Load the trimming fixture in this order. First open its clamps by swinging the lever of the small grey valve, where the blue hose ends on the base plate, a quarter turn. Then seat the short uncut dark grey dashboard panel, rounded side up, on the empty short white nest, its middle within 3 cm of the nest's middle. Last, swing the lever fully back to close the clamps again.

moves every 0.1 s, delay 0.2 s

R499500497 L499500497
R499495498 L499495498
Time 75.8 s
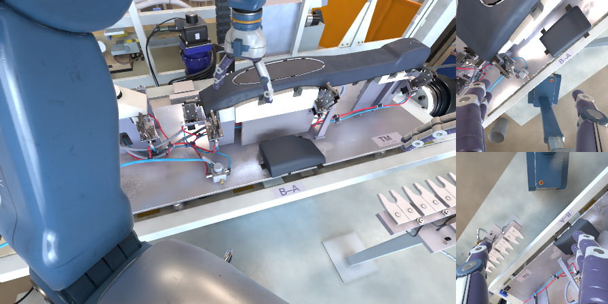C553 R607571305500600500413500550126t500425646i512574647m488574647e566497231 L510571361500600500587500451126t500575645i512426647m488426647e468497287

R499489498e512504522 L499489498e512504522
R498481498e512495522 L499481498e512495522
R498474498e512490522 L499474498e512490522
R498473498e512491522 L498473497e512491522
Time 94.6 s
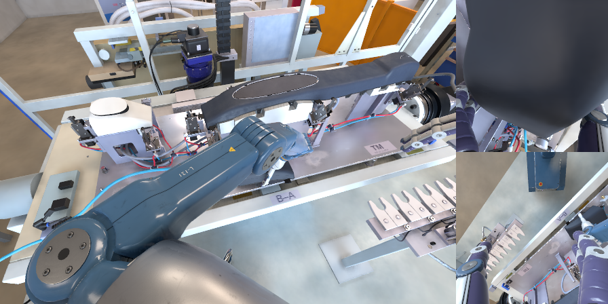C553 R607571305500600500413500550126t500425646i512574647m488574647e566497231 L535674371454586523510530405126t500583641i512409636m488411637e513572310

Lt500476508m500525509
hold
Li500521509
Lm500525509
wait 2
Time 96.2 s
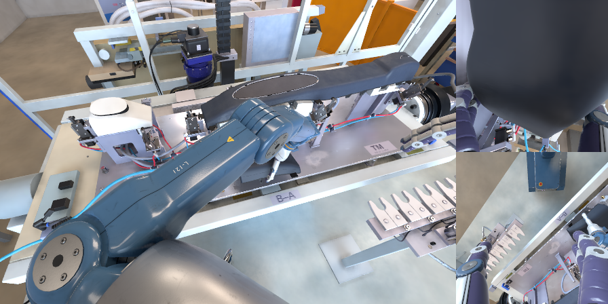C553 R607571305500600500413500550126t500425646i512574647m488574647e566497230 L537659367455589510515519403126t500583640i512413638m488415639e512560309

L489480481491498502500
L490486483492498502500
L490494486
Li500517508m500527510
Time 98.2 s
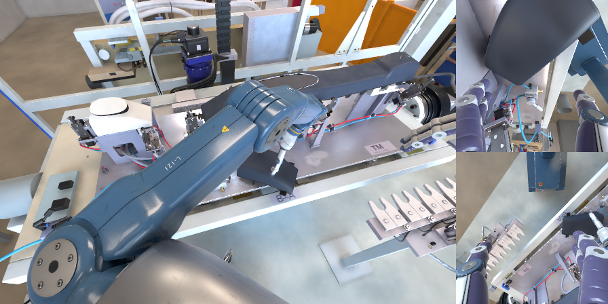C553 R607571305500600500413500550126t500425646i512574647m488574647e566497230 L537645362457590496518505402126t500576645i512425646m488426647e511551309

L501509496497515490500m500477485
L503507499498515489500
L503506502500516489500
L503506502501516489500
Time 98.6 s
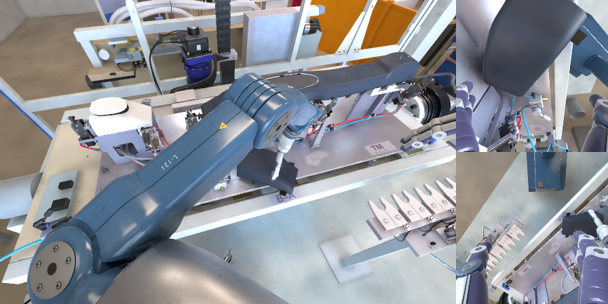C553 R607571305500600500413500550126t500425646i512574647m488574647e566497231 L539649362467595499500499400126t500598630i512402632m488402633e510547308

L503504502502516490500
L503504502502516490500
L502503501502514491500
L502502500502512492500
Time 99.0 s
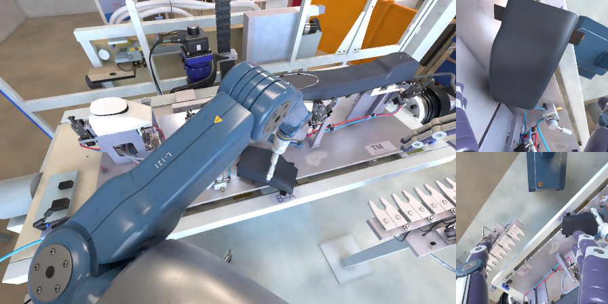C553 R607571305500600499413500550126t500425646i512574647m488574647e566497230 L541652364482598505478501403126t500602626i512398629m488398629e508542307

L501501499502510494500
L501500499502508496500
L500499498502504497500
hold
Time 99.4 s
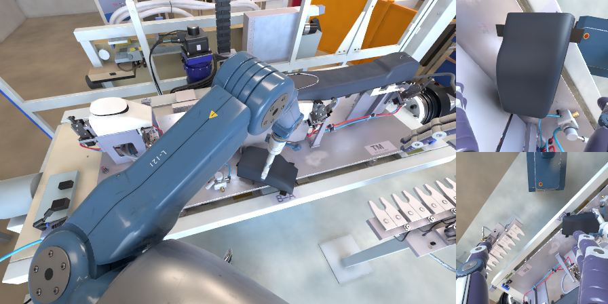C553 R607571305500600500413500550126t500425646i512574647m488574647e566497230 L542654366494599511461508408126t500602626i512398629m488398629e507539307

hold
hold
L499507496502500501500t500495505i500506504m500506504
L498515496505499502500
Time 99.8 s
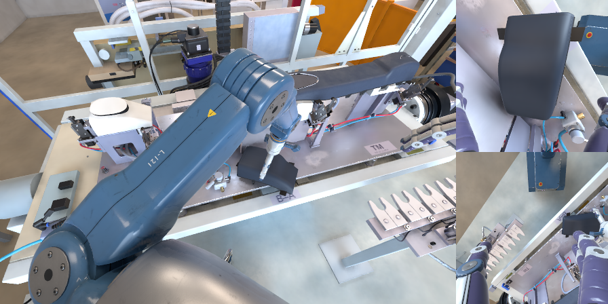C553 R607571305500600500413500550126t500425646i512574647m488574647e566497231 L542654367497599513458510410126t500602626i512398629m488398629e507538307

L498523496509499503500i500505503m500506504
L499527498511498504500i500499498m500501500
L500527500511498504500t500495504i500501501m500503502
L501524501510498503500t500498501i500502501m500501501
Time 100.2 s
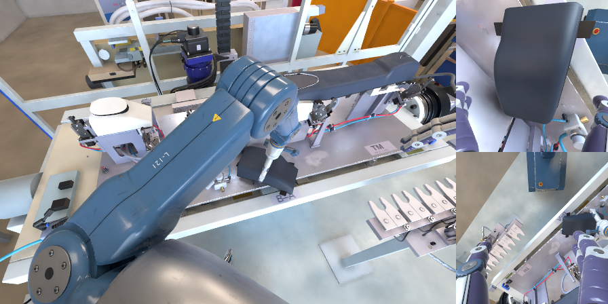C553 R607571305500600500413500550126t500425646i512574647m488574647e566497230 L542658367495598517459514410126t500598630i512403632m488403632e509542306

L501519501509499502500
L500514500507499502500t500501499
L499510498506499501500
L498507498504499501500
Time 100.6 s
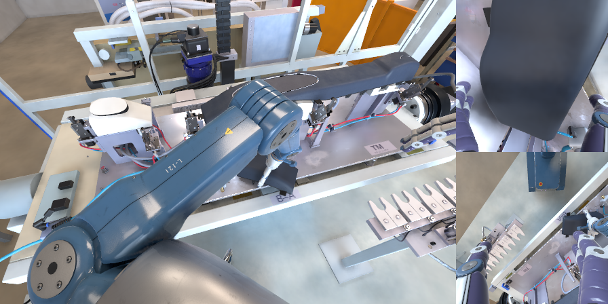C553 R607571305500600500413500550126t500425646i512574647m488574647e566497230 L541669368489594531460524412126t500594632i512404633m488405633e513551306

hold
hold
hold
L499499497t500494505i500506503m500505502
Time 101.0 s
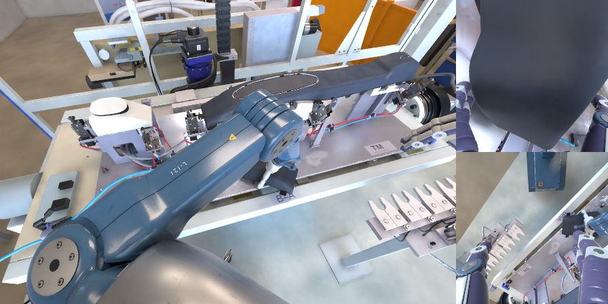C553 R607571305500600500413500550126t500425646i512574647m488574647e566497231 L541674369486592537461530413126t500596631i512406634m488405633e514554306

Lt500488509i500512508m500511507
L499500498501501500500t500488509
Lt500487509i500512508m500513509
Lt500498502i500501501m500506504
L499500497500500500500t500491504i500508504m500507503
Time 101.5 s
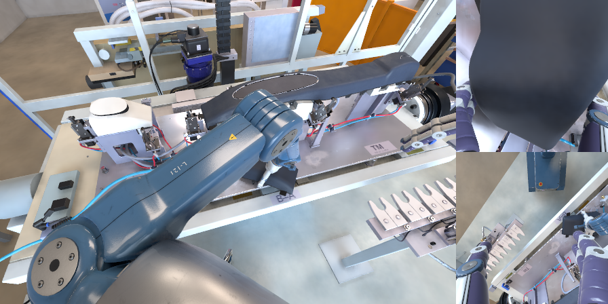C553 R607571305500600500413500550126t500425646i512574647m488574647e566497230 L541674369487592538460530413126t500587638i512412638m488412638e514554306

Lt500480508i500517507m500514506
Lt500471510i500524509m500521508
Lm500521508
Lt500473509i500524509m500523508
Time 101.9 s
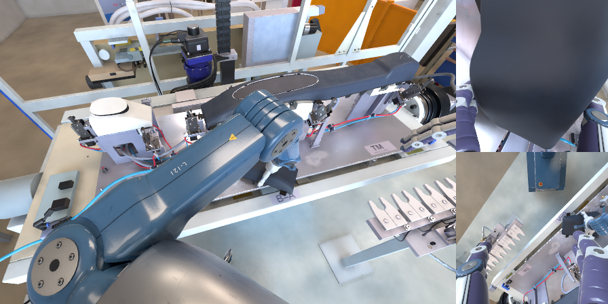C553 R607571305500600500413500550126t500425646i512574647m488574647e566497231 L541674369486592538461530413126t500586639i512412639m488413639e514554306

L500500498
Li500525510m500523509
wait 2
L498494497499498499500
L496489497497496498500
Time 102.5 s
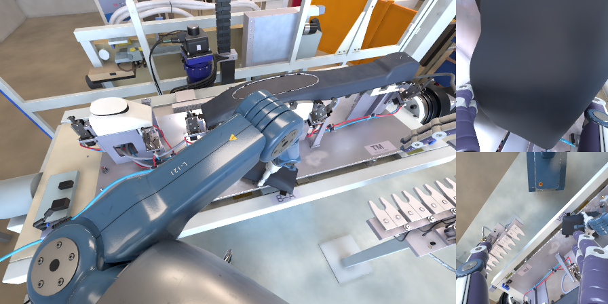C553 R607571305500600500413500550126t500425646i512574647m488574647e566497231 L541674369487591538461530413126t500583640i512414639m488414639e514554306

L496487497497493497500
L496487496497489497500
L497487495498486498500
L498487496498484498500
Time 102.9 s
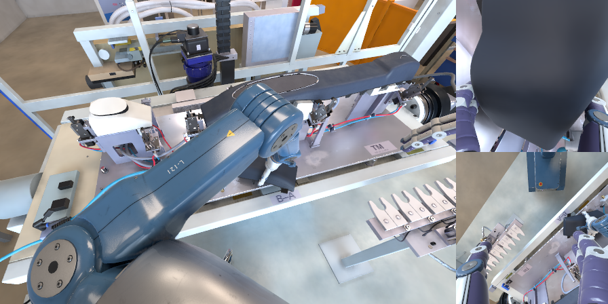C553 R607571305500600499413500550126t500425646i512574647m488574647e566497230 L540671368486593534469528409126t500584640i512414639m488415640e513551305

L498489496498483498500
L498490497498483497500
L498491497499484498500
L498492497499486498500
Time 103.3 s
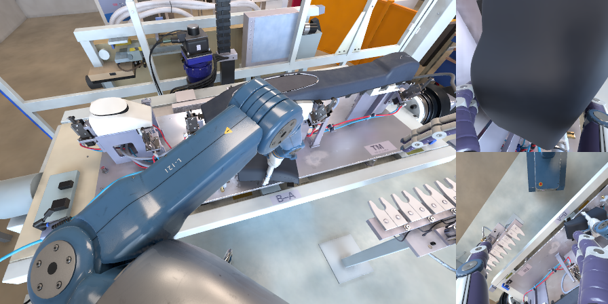C553 R607571305500600500413500550126t500425646i512574647m488574647e566497230 L539666368482595527492526404126t500584640i512414639m488415640e512549306

L499494496500488499500
L500494496500491499500
hold
hold
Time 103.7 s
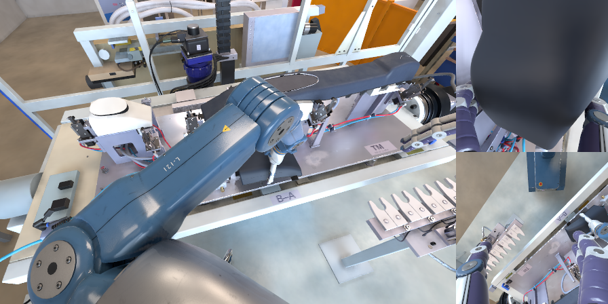C553 R607571305500600499413500550126t500425646i512574647m488574647e566497230 L539664367479595522512525404126t500584640i512414639m488415640e512549307

L499498497500500500500
hold
hold
L500490494498500500500
L499481492495499500500m500521508
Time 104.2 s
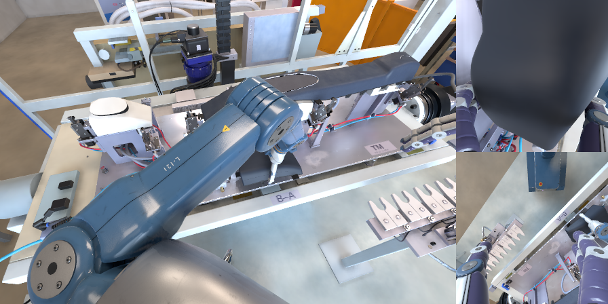C553 R607571305500600499413500550126t500425646i512574647m488574647e566497230 L539664367478595521515525404126t500584640i512414639m488415640e511549307

L499472491491499499500
L498467491489499499500
L498458490488499499500
L498453489487499499500
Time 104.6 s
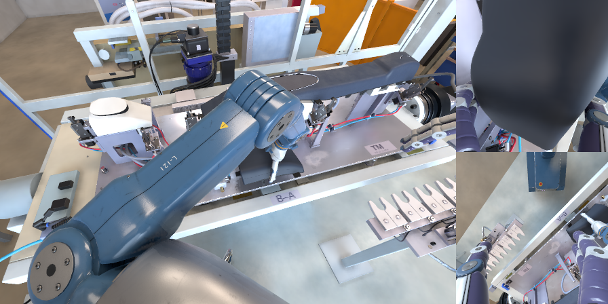C553 R607571305500600499413500550126t500425646i512574647m488574647e566497230 L538658366478596514516518403126t500584640i512414639m488415640e510545307

L498446489487500499500
L496443490489500499500
L493442493491500500500
L490442494493500501500
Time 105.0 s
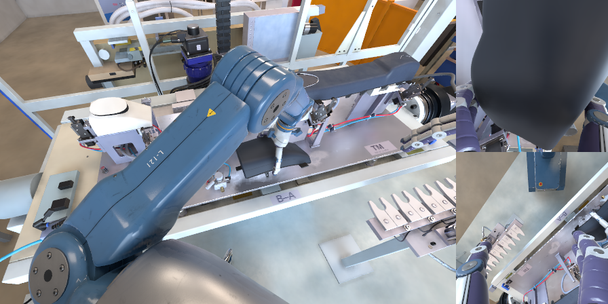C553 R607571305500600499413500550126t500425646i512574647m488574647e566497230 L538639362479598497517501402126t500584640i512414639m488415640e506536306

L487444494495501502500
L485446493497501502500
L483447494499502503500
L480449496501502504500
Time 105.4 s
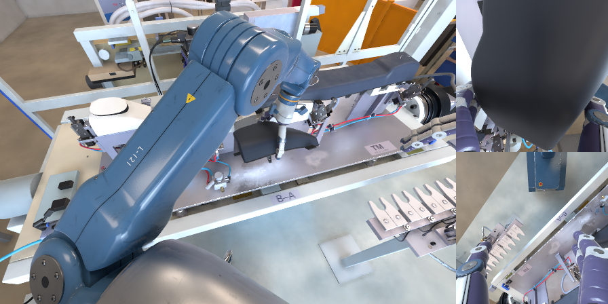C553 R607571305500600499413500550126t500425646i512574647m488574647e566497230 L535616361479597488517492402126t500584640i512414639m488415640e500525303

L476452498502501504500
L471455500503501505500
L465459503505501505500
L458463506506501505500
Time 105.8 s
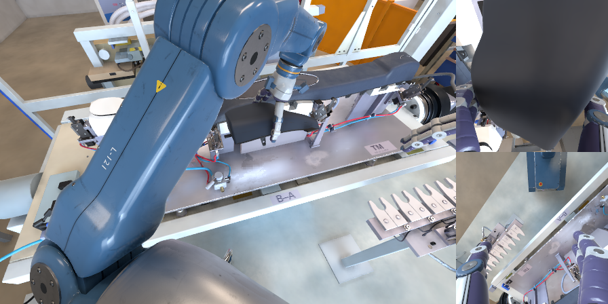C553 R607571305500600499413500550126t500425646i512574647m488574647e566497230 L527595361475596490516493401126t500584640i512414639m488415640e494515298

L453469509506500505500
L450474512505499505500
L448482513505499505500
L447489514506499505500
